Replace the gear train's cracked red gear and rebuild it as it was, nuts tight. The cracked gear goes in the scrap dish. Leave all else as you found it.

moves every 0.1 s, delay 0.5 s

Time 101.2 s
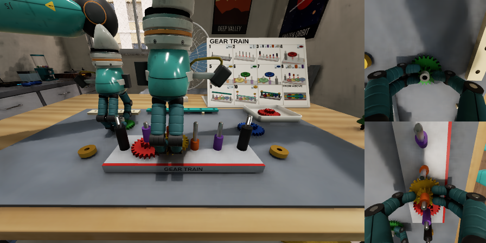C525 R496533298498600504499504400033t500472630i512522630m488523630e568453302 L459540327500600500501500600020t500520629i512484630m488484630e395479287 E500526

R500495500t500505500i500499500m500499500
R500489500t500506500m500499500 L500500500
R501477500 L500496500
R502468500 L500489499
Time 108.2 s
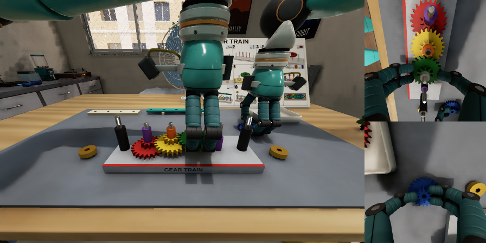C525 R546540321500600500500500400019t500478629i512514631m488514630e608456287 L507531298499600501500499600043t500531629i512471630m488471630e433478302 E500526

L500471500t500497499
L500470506t500502501i500500501m500500501
R500500500 L499475515t500501500i500502500m500502500
R501496500 L497486528t500502501i500500501m500500501
R501489500 L495495539t500498500i500502500m500502500
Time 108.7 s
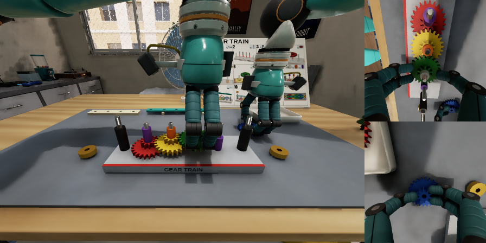C525 R546540321500600500500500400019t500478629i512514631m488514630e608456287 L506528298499600501500499600037t500526629i512472630m488472630e433475302 E500526

R499478500 L495500544500500499500t500501501i500500501m500500501
R496468498 L497501547500500499500
R490462493 L497505549
R482461487 L497509550
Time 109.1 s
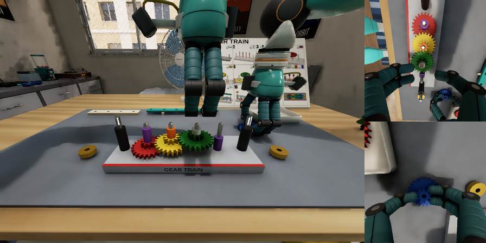C525 R546540321500600500500500400019t500478629i512514631m488514631e608456287 L506517302499600501500499600035t500526629i512474630m488474630e432469303 E500526

R472467478e489481504 L497511550
R465476471e483483508 L497512548
R461487467e478488512 L496513543
R460495467 L496513536
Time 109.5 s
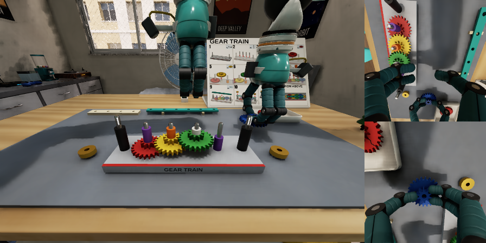C525 R545529320500600500500500400019t500478630i512514631m488514631e608450285 L504517322500600500500500600036t500526630i512474631m488474631e433468303 E500526

R466504471 L497511525
R474509476 L498506515
R484511484 L500503507
R492509491
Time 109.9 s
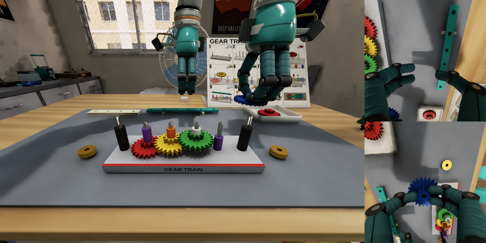C525 R533516310500600501500501400019t500478630i512514631m488514631e601443289 L503521343500600499500501600036t500527630i512474631m488474631e441469303 E500526

R497505496
R498502498
R499501500
hold
